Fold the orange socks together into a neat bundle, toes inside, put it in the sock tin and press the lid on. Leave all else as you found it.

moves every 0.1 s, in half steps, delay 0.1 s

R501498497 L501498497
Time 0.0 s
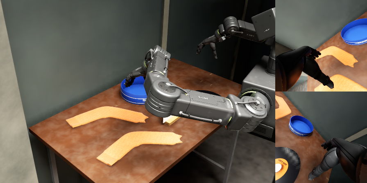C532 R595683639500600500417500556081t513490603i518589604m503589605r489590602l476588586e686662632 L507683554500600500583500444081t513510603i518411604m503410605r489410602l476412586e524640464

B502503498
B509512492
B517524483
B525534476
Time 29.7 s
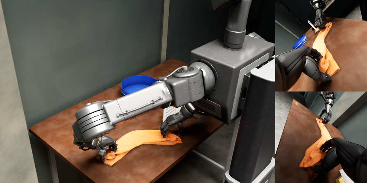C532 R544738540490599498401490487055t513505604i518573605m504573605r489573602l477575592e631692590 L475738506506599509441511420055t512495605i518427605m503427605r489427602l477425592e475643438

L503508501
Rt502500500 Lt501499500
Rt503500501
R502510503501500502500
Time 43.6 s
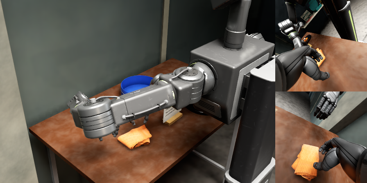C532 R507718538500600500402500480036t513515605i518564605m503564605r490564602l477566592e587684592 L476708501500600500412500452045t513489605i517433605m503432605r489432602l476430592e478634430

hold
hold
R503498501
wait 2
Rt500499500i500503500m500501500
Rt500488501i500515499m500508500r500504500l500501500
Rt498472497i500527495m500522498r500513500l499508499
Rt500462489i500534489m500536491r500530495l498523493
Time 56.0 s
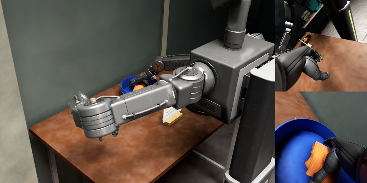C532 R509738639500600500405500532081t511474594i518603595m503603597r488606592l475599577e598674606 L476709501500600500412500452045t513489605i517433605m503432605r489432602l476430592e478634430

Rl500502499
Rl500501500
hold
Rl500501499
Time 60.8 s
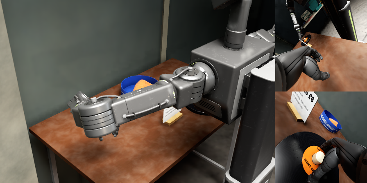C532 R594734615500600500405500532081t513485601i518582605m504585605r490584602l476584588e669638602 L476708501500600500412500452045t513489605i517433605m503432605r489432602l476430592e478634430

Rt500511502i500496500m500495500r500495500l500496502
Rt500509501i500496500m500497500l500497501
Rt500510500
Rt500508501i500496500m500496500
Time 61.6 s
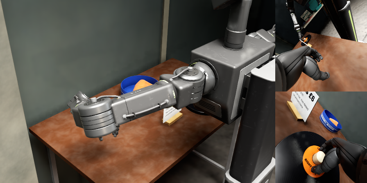C532 R594735615500600500405500532056t513504605i517572605m504572605r490573602l478573592e669639602 L476708501500600500412500452045t513489605i517433605m503432605r489432602l476430592e478634430

Rt500499500l499502499
hold
hold
Rt500503500i500495500m500495500r500495500l500498499
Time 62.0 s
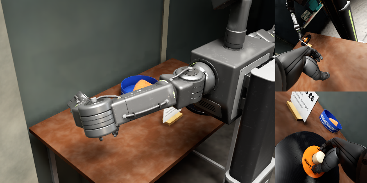C532 R594735615500600500405500532054t513506605i518572605m504573605r490573602l477572592e669639602 L476708501500600500412500452045t513489605i517433605m503432605r489432602l476430592e478634430

Ri500495500
Rm500495500r500495500
Rt500503500i500495500m500495500r500495500l499497500
Rt500504500i500495500m500495500r500495500l499495500
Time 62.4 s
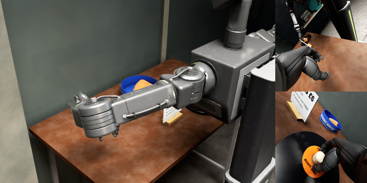C532 R594735615500600500405500533046t513509605i518568605m504567605r490568602l477570592e669639602 L476708501500600500412500452045t513489605i517433605m503432605r489432602l476430592e478634430

Ri500495500m500495500r500495500l500495500
Rt500504500i500495500m500495500r500495500l500495500
Rt500505500i500494500m500495500r500495500l500495500
Ri500494500m500495500r500495500l500495500
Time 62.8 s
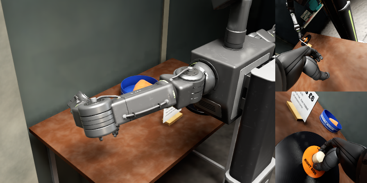C532 R594735615500600500405500533035t513513605i517561605m504561605r490561602l477564592e669639602 L476708501500600500412500452045t513489605i517433605m503432605r489432602l476430592e478634430

Rt500500499i500494500m500495500r500496500l500495500
Ri500499500m500495500r499496500l500495500
Rt500506499i500497499m500500499r499494500l500494500
Rt501514498i500495498m500500499r500495500
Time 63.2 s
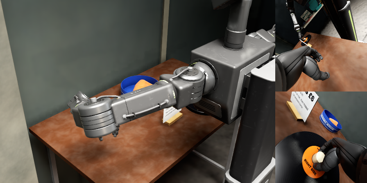C532 R594735615500600500405500533031t513513604i518557606m504556606r489556602l477557592e669639602 L476708501500600500412500452045t513489605i517433605m503432605r489432602l476430592e478634430

Rt501519497i500493498m500499499
Rt501516497i500492498m500496499
R502498499i499490498l500499500
hold
Rt501515497
R503498498m500495498
Rt501516496
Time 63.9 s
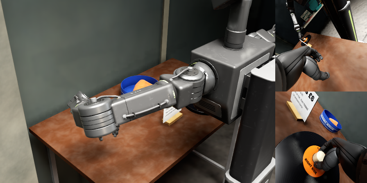C532 R594735615500600500405500532028t513517604i517558606m503558605r490552602l477553592e669639602 L476708501500600500412500452045t513489605i517433605m503432605r489432602l476430592e478634430

Ri500489497
hold
hold
R500478500
R499458503
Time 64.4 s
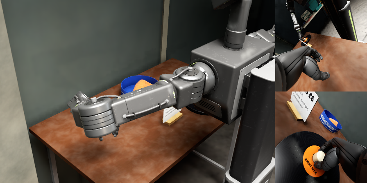C532 R595735615500600500405500533028t513517604i518558606m503558605r490552602l477553592e669638602 L476708501500600500412500452045t513489605i517433605m503432605r489432602l476430592e478634430

R488440515
R474436526
R449438543
R429444553
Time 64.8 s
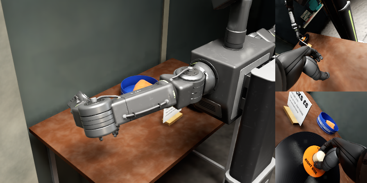C532 R592726618500600500405500533028t513517604i518558606m503558605r490552602l477553592e670634601 L476708501500600500412500452045t513489605i517433605m503432605r489432602l476430592e478634430

R414456558
R406464561
R400472559e438568534
R396478555
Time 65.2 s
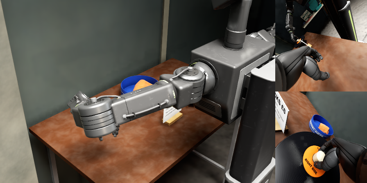C532 R578718628501600500405501532028t513517604i518557606m503558605r490552602l477553592e665641605 L476708501500600500412500452045t513489605i517433605m503432605r489432602l476430592e478634430

R387486549
R382494541501500502500
R382496526
R385496512
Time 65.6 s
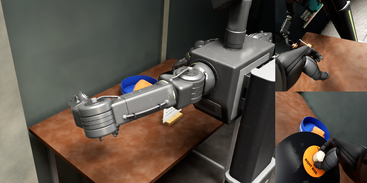C532 R558715638501600499405501532028t513517604i518557606m503558605r490552602l477553592e650654611 L476708501500600500412500452045t513489605i517433605m503432605r489432602l476430592e478634430

R388498501
R389498496
R389498491
R388498487
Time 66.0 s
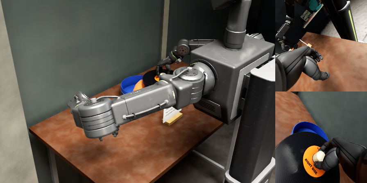C532 R539715640500600499405501532028t513518604i518557606m503558605r490552602l477553592e631662614 L476708501500600500412500452045t513489605i517433605m503432605r489432602l476430592e478634430

R390500486
R397502486e395506490
R417502491
R439502493
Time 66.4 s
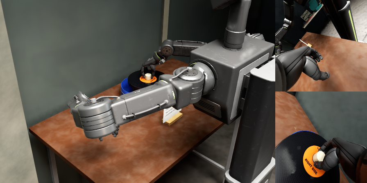C532 R517715638500600499405501532027t513518604i518557606m503558605r490552602l477553592e611666613 L476709501500600500412500452045t513489605i517433605m503432605r489432602l476430592e478634430

R467502497
hold
R500498500
hold
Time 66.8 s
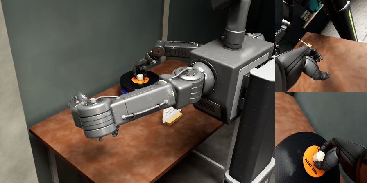C532 R508715637500600499405501532027t513518604i518557606m503558605r490552602l477553592e603665612 L476709501500600500412500452045t513489605i517433605m503432605r489432602l476430592e478634430

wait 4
R504498500
hold
hold
hold
R505508497
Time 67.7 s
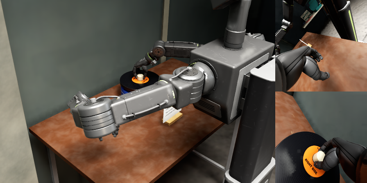C532 R508715637500600500405500532027t513518604i518557606m503558605r490552602l477553592e603666612 L476709501500600500412500452045t513489605i517433605m503432605r489432602l476430592e478634430

R507518496
R507524496
R503524498
R502522499
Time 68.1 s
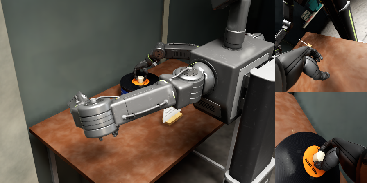C532 R509719636500600500405500532027t513518604i518557606m503558605r490552602l477553592e603667611 L476709501500600500412500452045t513489605i517433605m503432605r489432602l476430592e478634430

R502520496
R502512496
Rt502515497i499488496m501494498
hold
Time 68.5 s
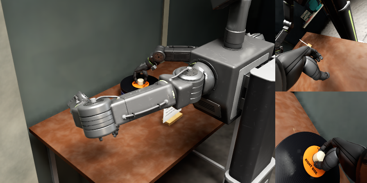C532 R509722636500600500405500532027t513518604i518557606m503558605r490552602l477553592e603668610 L476709501500600500412500452045t513489605i517433605m503432605r489432602l476430592e478634430

hold
hold
hold
R502508499
R502520499
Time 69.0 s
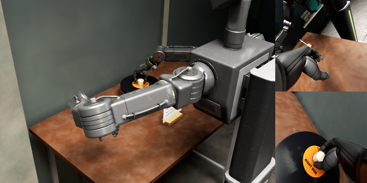C532 R509722636500600500405500532028t513517604i518557605m504557605r490552602l477553592e603668610 L476709501500600500412500452045t513489605i517433605m503432605r489432602l476430592e478634430

R502526499
R503532498t502517496i499490497m500496499
R502530499 L501500502
R503526498t501518496i500492498
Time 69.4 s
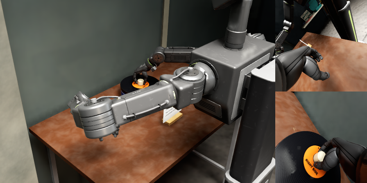C532 R508724636499600500405499532027t513516604i518556605m504557604r490552602l477553592e602669610 L476708501500600500412500452045t513489605i517433605m503432605r489432602l476430592e478634430

R503516498
R504506500
R504496500
R504490500
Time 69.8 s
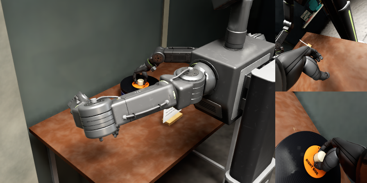C532 R508724636500600500405500532027t512517604i518556605m503557605r490552602l477553592e601669610 L476709501500600500412500452045t513489605i517433605m503432605r489432602l476430592e478634430

R504484500
R504482500
hold
hold
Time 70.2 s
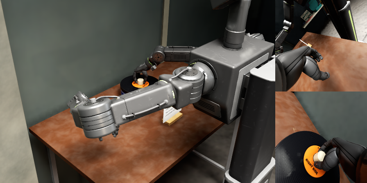C532 R509722636500600500405500532027t513518604i518557605m503558605r490552602l477553592e603669610 L476709501500600500412500452045t513489605i517433605m503432605r489432602l476430592e478634430

hold
hold
hold
hold
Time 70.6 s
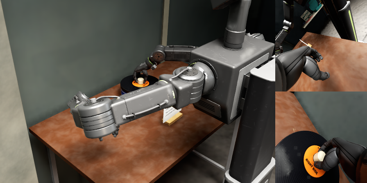C532 R509722636500600500405500532027t513518604i518557605m503558605r490552602l477553592e603668610 L476708501500600500412500452045t513489605i517433605m503432605r489432602l476430592e478634430

hold
R502502499
R501508502
R500518500
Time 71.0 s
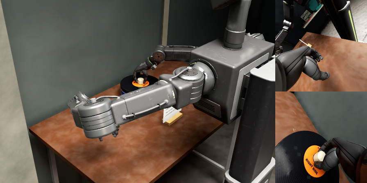C532 R509722636500600500405500532027t513518604i518557605m503558605r490552602l477553592e603668610 L476709501500600500412500452045t513489605i517433605m503432605r489432602l476430592e478634430

R503522501
R503508498
R504498500
R504496500
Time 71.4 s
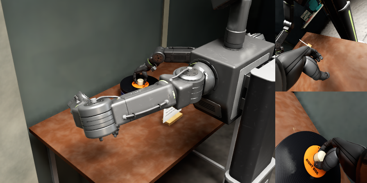C532 R508724636499600500405499532027t512518604i518557605m503558605r490552602l477553592e602669610 L476708501500600500412500452045t513489605i517433605m503432605r489432602l476430592e478634430

hold
hold
hold
hold
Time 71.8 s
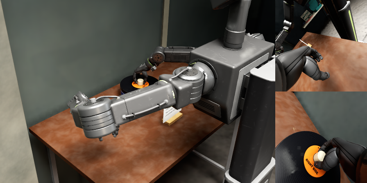C532 R509723636500600500405500532027t512518604i518557605m503558605r490552602l477553592e602669610 L476709501500600500412500452045t513489605i517433605m503432605r489432602l476430592e478634430

hold
Rt501512498i499492499m500495499
Rt500504500i500497500m500498500
Rt500499500i500501500m500501500r500501500l500501500
Rt500499500m500501500r500502500l500502500
Rt500499499i500502499m500502499r500503500l500503500
Rt500498500i500502500m500502500r500503500l500503500
Rt500495500i500507500m500506500r500507500l500507500
Rt500490500i500512500m500511500r500516500l499517500
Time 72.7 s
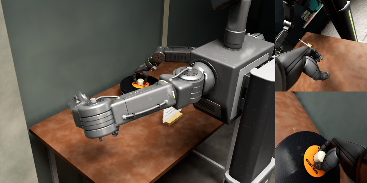C532 R509723636500600500405500532032t512515604i519560605m503561605r490554602l477556592e602669610 L476709501500600500412500452045t513489605i517433605m503432605r489432602l476430592e478634430

Rt500486500i499515500m500515500r500521500l500520499
Rt500484500i499516500m500517500r500517501l500518497
Ri499512500r500513500l501510497
Rr500508500l501506497
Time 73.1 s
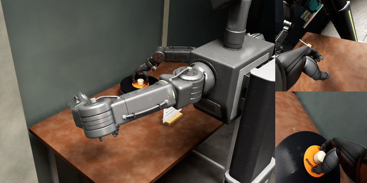C532 R509723636500600500405500532064t512501605i518577606m503577606r490575603l476578591e602669610 L476709501500600500412500452045t513489605i517433605m503432605r489432602l476430592e478634430

hold
Rl500502499
R502496499
R502480499
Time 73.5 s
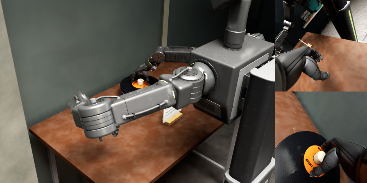C532 R509723636500600500405500532076t512495604i518583605m503583605r490583603l477582589e602669610 L476709501500600500412500452045t513489605i517433605m503432605r489432602l476430592e478634430

R502458499
R501430497
R502410492e505464520
R506400487e509458523
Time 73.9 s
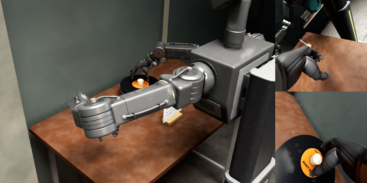C532 R508715636500600500405500532076t512495604i518583605m503583605r490583603l477582589e603667611 L476709501500600500412500452045t513489605i517433605m503432605r489432602l476430592e478634430

R511404484
R511422484
R509442488
R506466494
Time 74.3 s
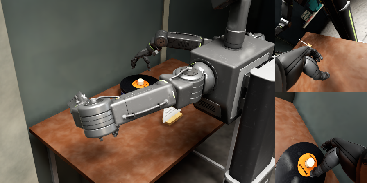C532 R510699633500600500405500532076t512495604i518583605m503583605r490583603l477582589e606660615 L476709501500600500412500452045t513489605i517433605m503432605r489432602l476430592e478634430

hold
hold
hold
hold
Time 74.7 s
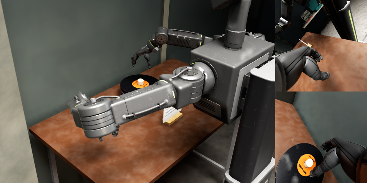C532 R510696633500600500405500532076t512495604i518583605m503583605r490583603l477582589e606659615 L476709501500600500412500452045t513489605i517433605m503432605r489432602l476430592e478634430

hold
hold
hold
hold
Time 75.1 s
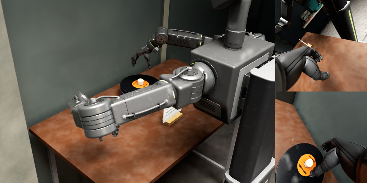C532 R510696633500600500405500532076t512495604i518583605m503583605r490583603l477582589e606659615 L476709501500600500412500452045t513489605i517433605m503432605r489432602l476430592e478634430

hold
hold
hold
hold
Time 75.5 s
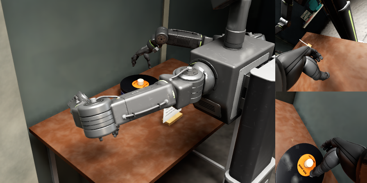C532 R510696633500600500405500532076t512495604i518583605m503583605r490583603l477583589e606659615 L476709501500600500412500452045t513489605i517433605m503432605r489432602l476430592e478634430

done
